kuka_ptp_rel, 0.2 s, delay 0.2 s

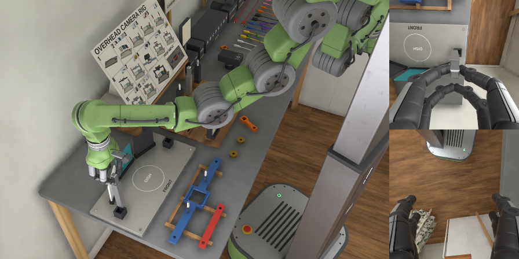R joints 89 -54 43 114 133 129 35, 84 -366 192, 0 0 -100, 98 17 0, 126, tips 18 -74 147, 18 74 147, -18 74 147, -18 -74 147. L joints 56 19 26 57 135 128 7, 366 614 200, 0 -2 -100, -31 95 -1, 8, tips 18 12 146, 18 -11 146, -18 -4 143, -18 6 143. Torso joints 842. Base. Camera -277 937 1133, 46 -50 -73, -73 -69 0

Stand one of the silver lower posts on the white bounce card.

R: PTP_REL {A1 -0.02, A2 -0.12, A3 -0.05, A4 0.17, A5 0.04, A6 -0.07, A7 0.07}
L: PTP_REL {A1 0.04, A2 0.18, A3 -0.14, A4 -0.18, A5 0.12, A6 -0.17, A7 0.06}
L: GRIP(0.0)
